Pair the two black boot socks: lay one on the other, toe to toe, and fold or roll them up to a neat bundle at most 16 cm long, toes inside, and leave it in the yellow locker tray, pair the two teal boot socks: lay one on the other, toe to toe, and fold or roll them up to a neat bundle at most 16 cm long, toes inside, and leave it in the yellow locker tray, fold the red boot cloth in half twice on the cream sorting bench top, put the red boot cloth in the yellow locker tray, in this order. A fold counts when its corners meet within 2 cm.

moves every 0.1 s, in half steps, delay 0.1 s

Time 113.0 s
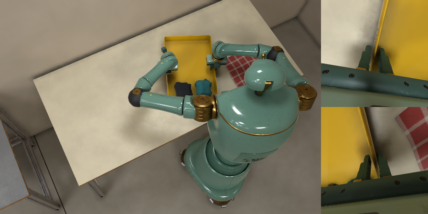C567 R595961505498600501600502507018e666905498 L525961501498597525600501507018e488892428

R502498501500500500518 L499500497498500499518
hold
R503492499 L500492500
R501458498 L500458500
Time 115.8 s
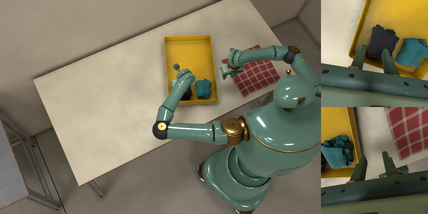C567 R610939482498600501597502524036e681891491 L542940465494597524597501524036e517886386

hold
R519498519500484500500 L524498516498512499500
R540498538500468500500 L547496531496526499500
R550498547500460500500 L557496539494532500500
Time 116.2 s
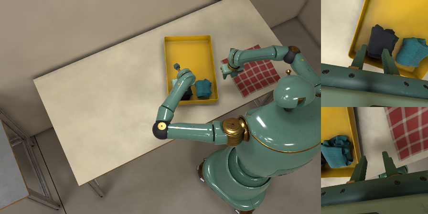C567 R612939483498600501596501528036e683891491 L544940466495597523598500521036e517886388

R548498547500460500500 L555496538494530500500
R545496544500460500500 L555496538496530501500
R545496544500460500500e542518505 L557496539496532501500
R547496544500460500500e541518504 L558496537496532501500
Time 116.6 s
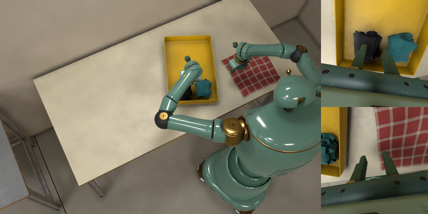C567 R622939493498600500584502555036e693893494 L556939475500598520600501498036e520889401

R546498546501460498500e539516504 L557496539496530501500
R546498546501460498500e537514503 L558498537494530500500
R547496544500462500500e537512501 L556498536496530501500
R547496544500462500500e536512499 L558496537496530501500
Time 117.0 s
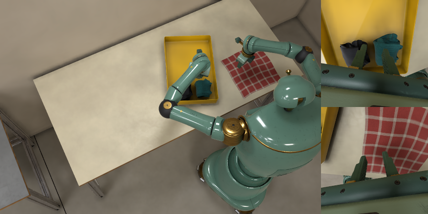C567 R631938503498600499564502577036e701897495 L568939483503599515597501475036e525891416

R547498544500460500500 L558494537495530503500
R547498544501460498500 L558496537495532503500
R547498544501462498500 L557496539497532503500
R547496544500462500500 L556496536497530503500
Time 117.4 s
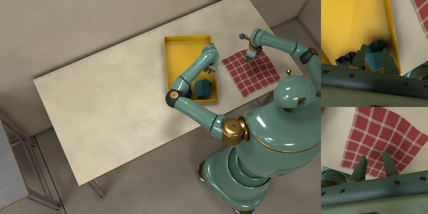C567 R641938513498600498539502592036e709900494 L580938491505599510589500454036e533891429

R546496546500460500500 L556494536497530503500
R548496547500460500500 L556494536497530503500
R546496546502460501500e516516495 L556496536497530503500
R546496546502460501500 L555496538497530503500
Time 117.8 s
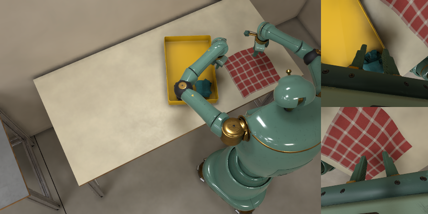C567 R651937523499600497511503599036e715901494 L592937499505600506576500435036e544890441

R545498544501460498500 L557496539499532504500
R544498545501462498500e516492501 L558496537499532504500
R544498545502462501500 L556496536499530504500
R546496546502460501500 L556496536498530506500
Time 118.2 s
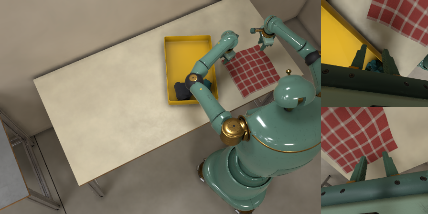C567 R660937533499600497482503598036e718903493 L603937507503600502559500419036e558890450

R542496540500462500500 L552496533498528506500
R528496525501476498500 L533498521499518502500
L510498507502506501500
hold
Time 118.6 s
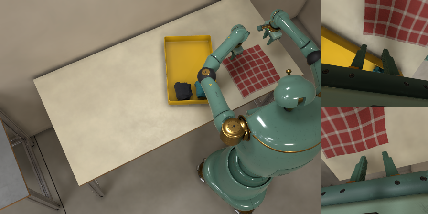C567 R669937541500600497458503591036e719902493 L614937514500600500543500409036e571889456

hold
R489538509 L502536513502500494500
R478574518500498500500 L505574525504498489500
R470592522 L503592530506498487500
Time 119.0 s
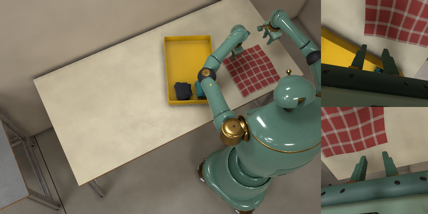C567 R668939542500600498458502591036e717904493 L614939515501600501542501409036e572891456

R470590522500498500500 L501588530506498487500
R478590516 L502588521506498489500
R486584512 L502584515504498493500
R492566506 L501564509
